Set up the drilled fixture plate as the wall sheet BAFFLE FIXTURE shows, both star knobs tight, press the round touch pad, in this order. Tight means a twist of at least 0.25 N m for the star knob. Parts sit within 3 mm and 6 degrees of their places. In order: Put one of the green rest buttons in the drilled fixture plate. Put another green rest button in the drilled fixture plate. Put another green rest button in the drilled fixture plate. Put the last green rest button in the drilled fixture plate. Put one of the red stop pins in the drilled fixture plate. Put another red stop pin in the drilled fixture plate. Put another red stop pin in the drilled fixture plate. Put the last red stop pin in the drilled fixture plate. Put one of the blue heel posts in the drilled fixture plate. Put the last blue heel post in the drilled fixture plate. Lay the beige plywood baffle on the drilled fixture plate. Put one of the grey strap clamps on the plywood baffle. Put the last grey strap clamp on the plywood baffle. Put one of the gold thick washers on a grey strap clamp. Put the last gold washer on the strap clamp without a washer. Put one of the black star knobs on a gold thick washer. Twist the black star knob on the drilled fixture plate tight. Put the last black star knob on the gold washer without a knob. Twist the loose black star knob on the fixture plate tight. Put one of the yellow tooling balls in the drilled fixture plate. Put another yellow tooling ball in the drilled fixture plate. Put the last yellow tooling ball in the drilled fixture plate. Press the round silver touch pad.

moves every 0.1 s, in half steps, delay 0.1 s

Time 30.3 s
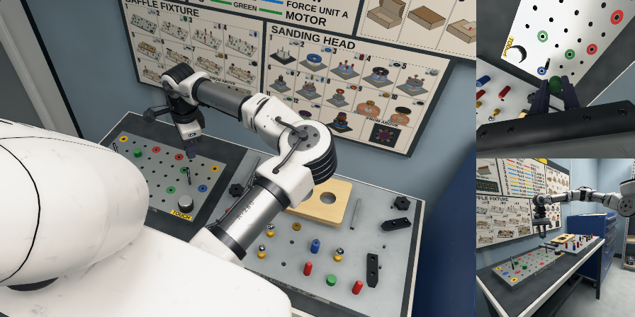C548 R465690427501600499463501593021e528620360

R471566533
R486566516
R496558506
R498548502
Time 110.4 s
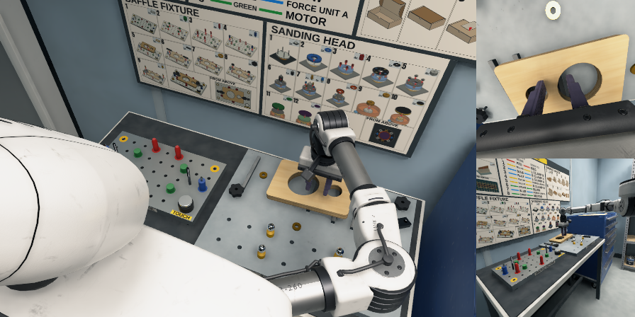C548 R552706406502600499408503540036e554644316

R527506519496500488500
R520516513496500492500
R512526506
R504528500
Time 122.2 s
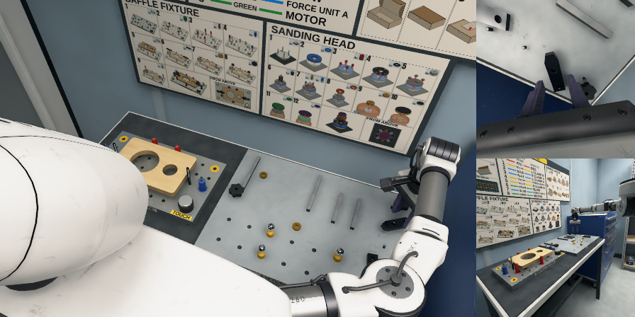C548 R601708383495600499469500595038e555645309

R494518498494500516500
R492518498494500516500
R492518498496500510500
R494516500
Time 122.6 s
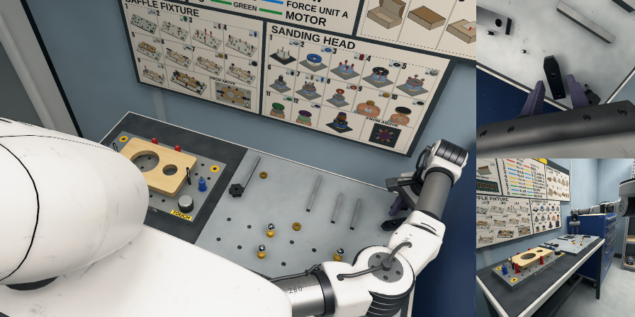C548 R600711383483598495469500595038e554648316

R498510498
hold
hold
R500500500500500500472
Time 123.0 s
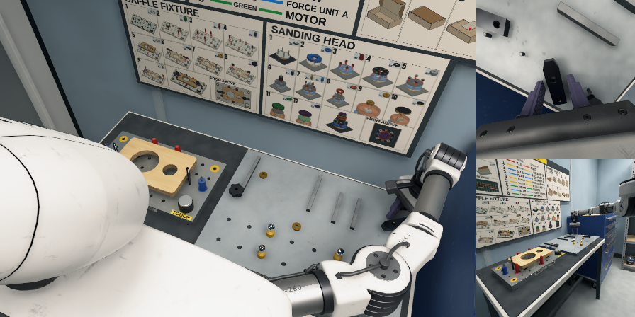C548 R599714383481598494469500595038e554650316

hold
hold
hold
hold
hold
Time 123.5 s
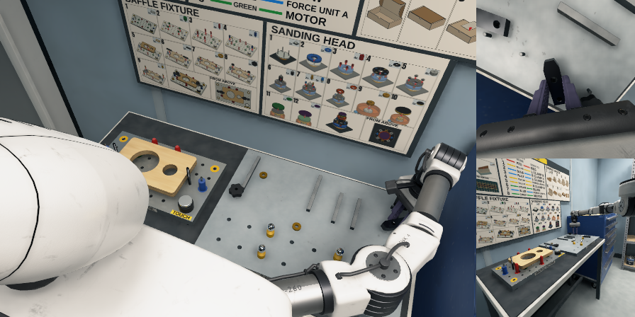C548 R599714383481598494469500595024e554650316

R500498500
R500484500
R498466500
R496444502502502492500
R488428506504506486500
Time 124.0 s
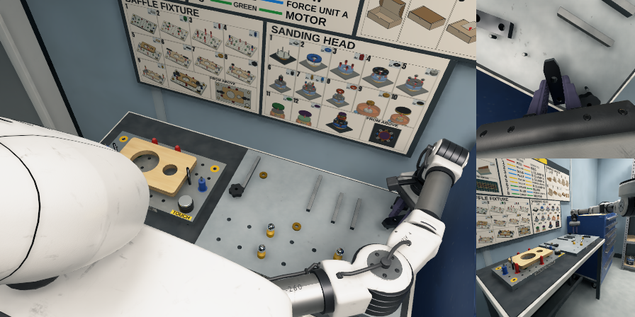C548 R599709383482598494469500595024e554648316

R464422513504510484500
R438426518504514484500
R419448524504514482500
R407468529506514484500e499478466
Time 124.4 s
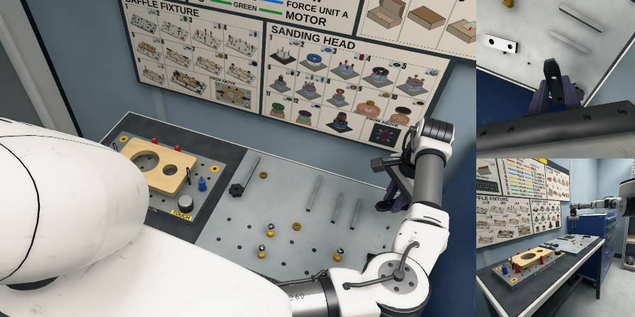C548 R590694386494600498477501597024e555639307

R397484531504516490500
R393492531502516498500
R391496529500516502500
R391496527500516502500
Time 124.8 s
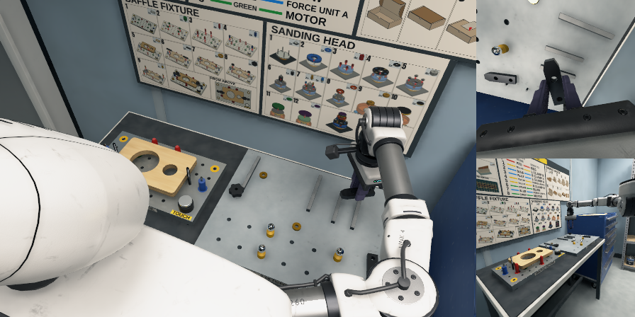C548 R569691393501600500488500599024e554635303

R393496525500518500500
R393498525500518500500
R391500527500518502500
R389500529500518502500
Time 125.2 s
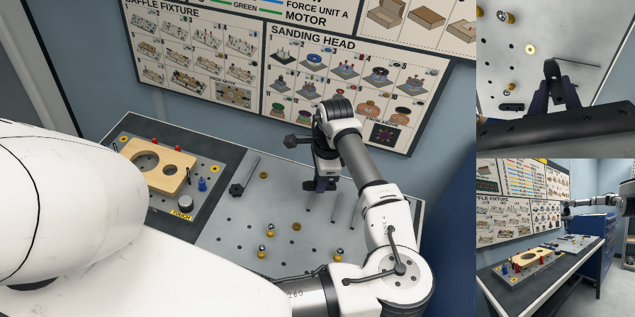C548 R546691398501600500501500600024e554632307

R391500529500518502500
R393500529500516500500
R393500529500516500500
R389498527500518500500
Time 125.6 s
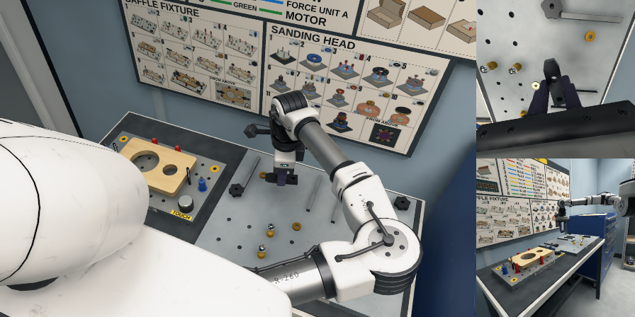C548 R523691404501600500513500599024e552630317

R389498529500518502500
R391500531500516502500
R395502533500516500500
R397500531500516500500
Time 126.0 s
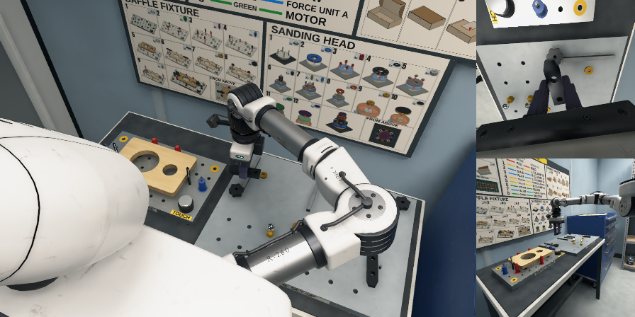C548 R500691410500600499525500597024e548628331

R399500527500514500500
R403502523502512500500
R413504520502510500500
R426506518500510502500
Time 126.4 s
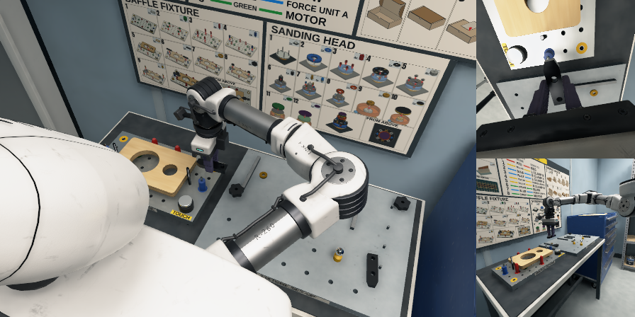C548 R479692416501600500535500594024e540626347

R442510516500508502500e471512545
R454514513500506500500
R474518507
R490516502
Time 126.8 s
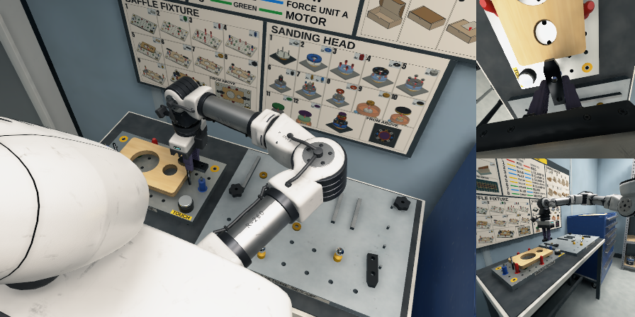C548 R468694419501600500540500592024e534628357

R500510500
R500502500
hold
hold
R500500500
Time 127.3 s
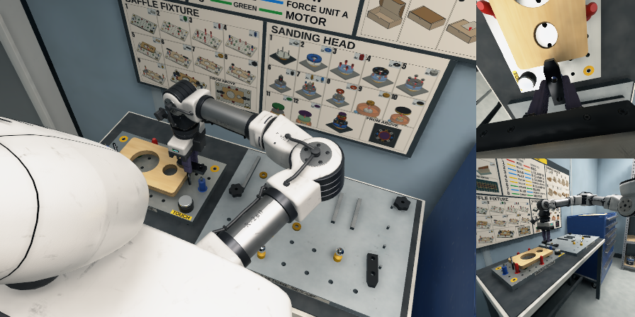C548 R467696419500600500540500592024e533629358

R498504498
R498506498
R498508500
R498510500
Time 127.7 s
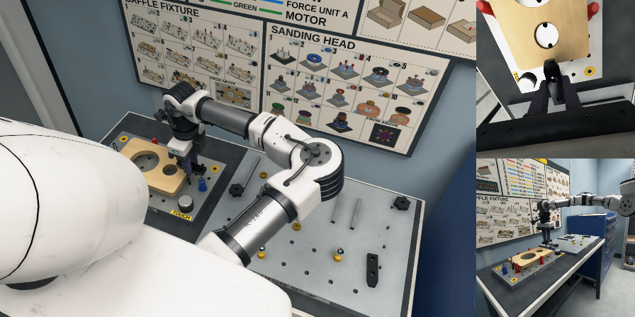C548 R467697419500600500540500592024e533629358

R500512500
R500510498
R500510498
R500510500
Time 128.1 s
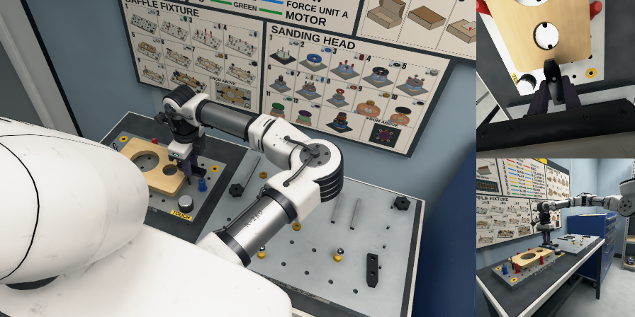C548 R467700419500600500540500592024e533630358

R500512500
R500510500
R500510500
R500510500
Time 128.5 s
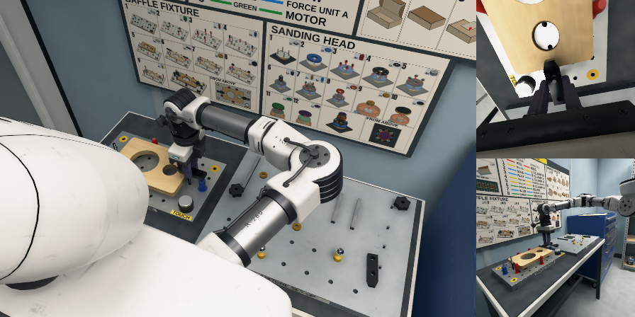C548 R467702419500600500540500592024e533631359

R500512500
R500512500
R500512500
R500510500
